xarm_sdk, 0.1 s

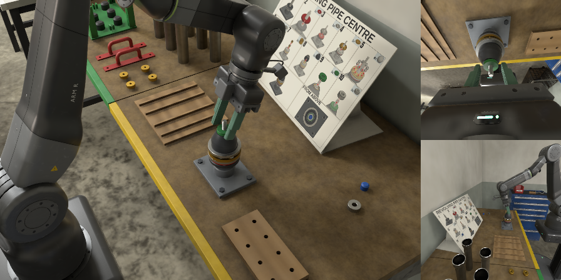R 480 29 150, -36 0 -93, 0 -100 0, 44. Base. Camera 114 -599 809, 34 64 -69, 87 -48 -2
arm.set_servo_cartesian([480.0, 29.3, 150.1, -179.9, 21.1, -0.1])
arm.set_gripper_position(338)
base.move(0.0, 0.0, 0.0)

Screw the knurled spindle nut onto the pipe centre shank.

arm.set_servo_cartesian([480.9, 29.1, 153.8, -179.9, 21.0, -0.1])
base.move(-0.1, 0.1, 0.0)
